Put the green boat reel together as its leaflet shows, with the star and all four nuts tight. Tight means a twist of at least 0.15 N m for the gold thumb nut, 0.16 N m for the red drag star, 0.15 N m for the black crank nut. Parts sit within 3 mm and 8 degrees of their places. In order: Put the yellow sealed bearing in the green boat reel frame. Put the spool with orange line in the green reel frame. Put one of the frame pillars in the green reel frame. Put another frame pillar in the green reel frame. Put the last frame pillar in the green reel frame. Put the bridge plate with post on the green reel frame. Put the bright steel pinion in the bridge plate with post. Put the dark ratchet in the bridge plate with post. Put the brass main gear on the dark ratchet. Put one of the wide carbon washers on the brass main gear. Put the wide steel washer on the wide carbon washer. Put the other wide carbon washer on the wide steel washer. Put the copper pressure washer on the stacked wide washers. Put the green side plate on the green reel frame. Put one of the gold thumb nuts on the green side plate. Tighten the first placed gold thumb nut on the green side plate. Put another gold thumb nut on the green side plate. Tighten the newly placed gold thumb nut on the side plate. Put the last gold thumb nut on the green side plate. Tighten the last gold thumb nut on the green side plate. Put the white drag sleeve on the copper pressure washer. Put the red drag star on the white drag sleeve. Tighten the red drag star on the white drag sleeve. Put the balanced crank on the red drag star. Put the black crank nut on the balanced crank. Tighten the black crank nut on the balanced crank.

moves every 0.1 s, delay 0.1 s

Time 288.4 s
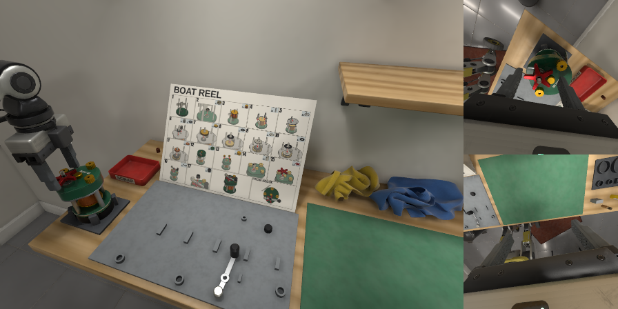C536 R598534287500600500597500477110e622511227 L405586346500600500487500599067e380528278 E513536

L498501500500447500460
L499500500500467500460
L499500501501489500460
L500500499500499500490
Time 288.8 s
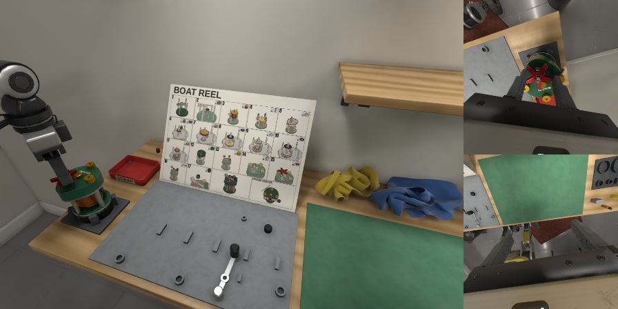C536 R598534287500600500597500477110e622511227 L404586346500600500431500573046e380528278 E513536

L500500499500504500490
L501500500500524500490e501497501
L501500500500546500500
L502500500500556500500
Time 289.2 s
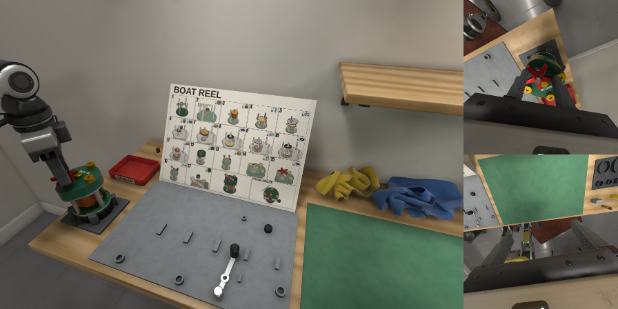C536 R598534287500600500597500477110e622511227 L404586346500600500443500582046e380528278 E513536

L502500500500557500500
L502500499500557500500e500498499
L502500499500557500500
L501500499500557500500
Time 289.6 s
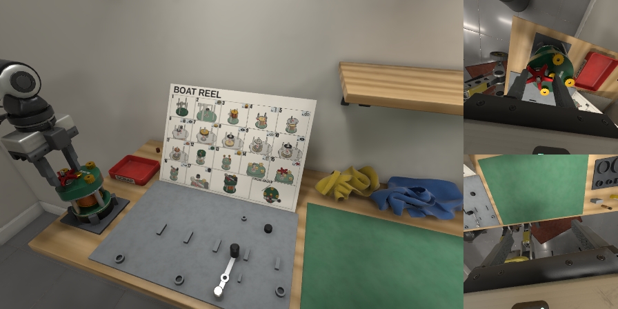C536 R598534287500600500597500477110e622511227 L405586346500600500535500594046e380528278 E513536

L501500498500557500500
L501500498500557501500
L500500498500557500500e499498497
L500500498500557500500
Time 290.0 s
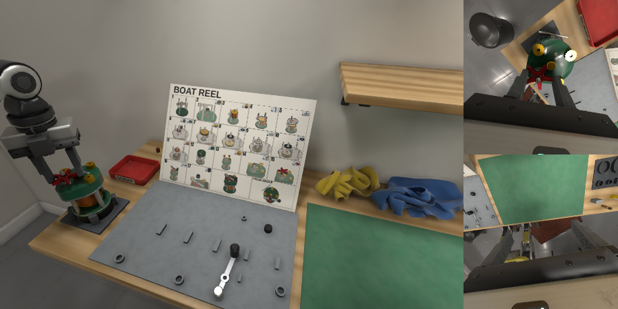C536 R598534287500600500597500477110e622511228 L406586345500600500594500533046e380528278 E513536

L499500498500557501500
L499500498500557500500
L499500498500557500500
L499500499501557500500e499499498
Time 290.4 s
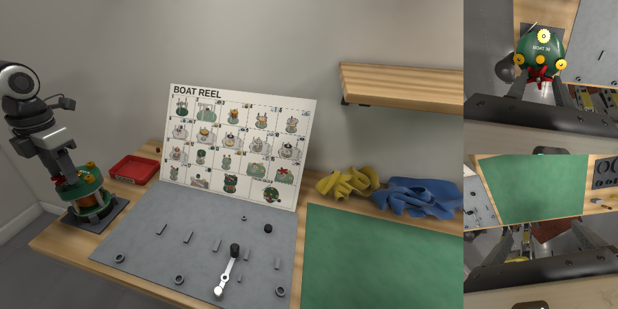C536 R598534287500600500597500477110e622511228 L405586344500600500586500450046e380528277 E513536

L498500499500557500500
L498500499500558501500
L498500500501558500500
L499500500500557500500
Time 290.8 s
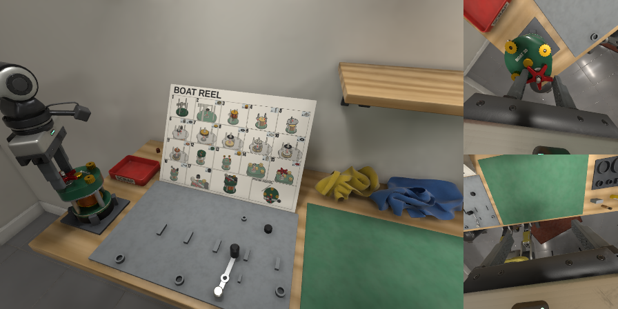C536 R598534287500600500597500477110e623511227 L405586344500600500517500401046e379529276 E513536

L499500500500557500500
L499500501501557500500e500496498
L499500501501557500500
L500500501500557500500
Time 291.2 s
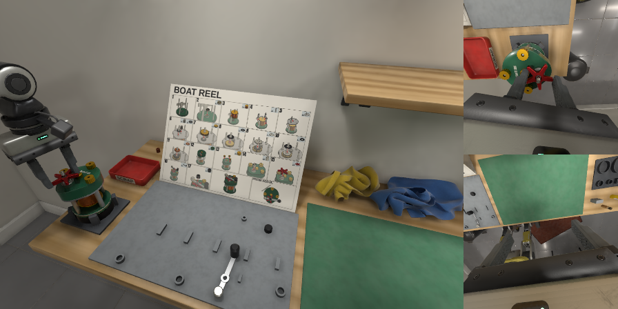C536 R598534287500600500597500477110e623511227 L404586344500600500436500423046e379529276 E513536

L500500502500557500500
L500500502500557500500
L501500501500553500500
L501500501500533500500
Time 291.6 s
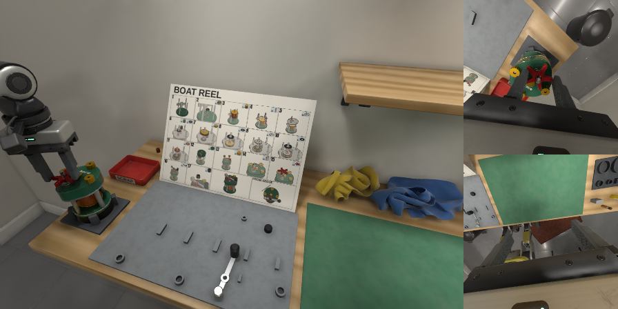C536 R598534287500600500597500477110e622511228 L404586345500600500401500489046e380529277 E513536

L501500500500512500500
hold
hold
L501500499500500500521
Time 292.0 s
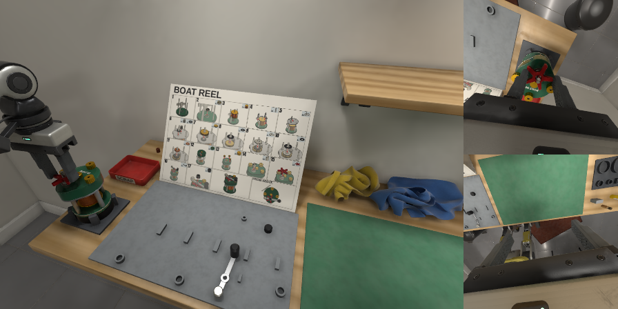C536 R598534287500600500597500477110e623511227 L404586345500600500402500519046e380529277 E513536

hold
hold
hold
L499500500500496500500
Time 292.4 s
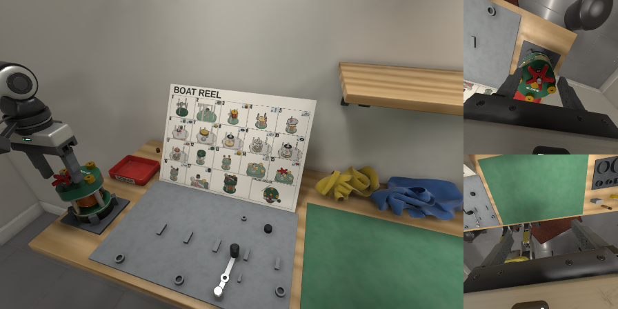C536 R598534287500600500597500477110e622511228 L404586345500600500402500519067e379529277 E513536

L500500500500476500500
L500500499500454500500e500497499
L501500499500445500500
L502500499500443500500
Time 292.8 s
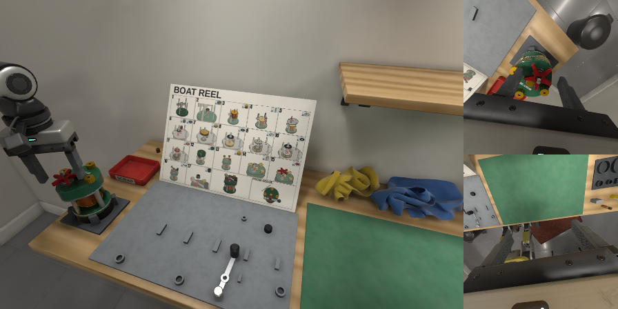C536 R598534287500600500597500477110e622511228 L404587345500600500401500483067e379529277 E513536

L501500499500443500500
L501500499500443500500
L501500500500443500500
L501500500500443500500e501497501
